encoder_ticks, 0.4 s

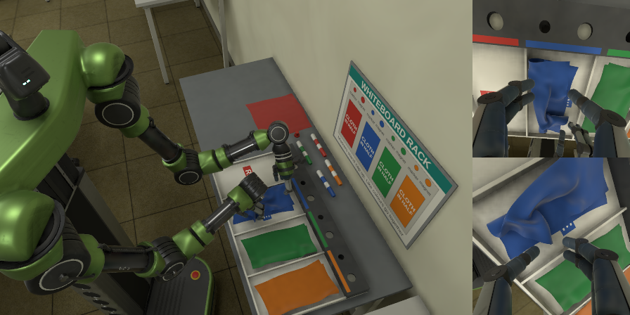R joints -45 23 78 25 -112 53, 444 184 54, 26 11 -96, 96 -7 26, 35, tips 0 -27 146, 12 26 147, -12 26 147. L joints 17 15 97 41 -103 108, 554 295 101, 0 0 -100, 38 -92 0, 51, tips 0 35 145, 12 -34 147, -12 -33 146. Torso joints 609. Base. Camera 512 -461 1227, -10 61 -78, 99 10 -6
1532,2314,2937,2327,773,2654,35,0,-27,146,12,26,147,-12,26,147,2245,2220,3152,2515,871,3281,51,0,35,145,12,-34,147,-12,-33,146,609,0,0,2048

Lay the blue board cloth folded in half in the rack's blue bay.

1528,2341,2876,2278,759,2544,35,0,-27,146,12,26,147,-12,26,147,2245,2219,3152,2515,871,3281,51,0,36,145,12,-34,147,-12,-33,146,609,0,0,2048
